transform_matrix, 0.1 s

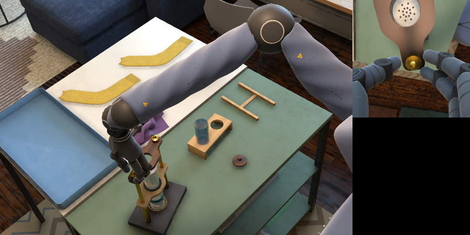R 683 330 336, 0 0 -100, -95 -32 0, 32, tips 0 -28 177, 15 28 178, -15 26 178. Camera -234 614 1576, 60 -31 -73, -56 -82 -11
matrix: 0.325 -0.946 0.004 0.683 -0.946 -0.325 -0.004 0.330 0.005 -0.003 -1.000 0.336; gripper: 0.032; thumb: 0.000 -0.028 0.177; index: 0.015 0.028 0.178; middle: -0.015 0.026 0.178

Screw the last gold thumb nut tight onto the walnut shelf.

matrix: 0.325 -0.946 0.004 0.683 -0.946 -0.325 -0.006 0.330 0.006 -0.002 -1.000 0.334; gripper: 0.022; thumb: 0.000 -0.023 0.177; index: 0.015 0.022 0.178; middle: -0.015 0.020 0.178
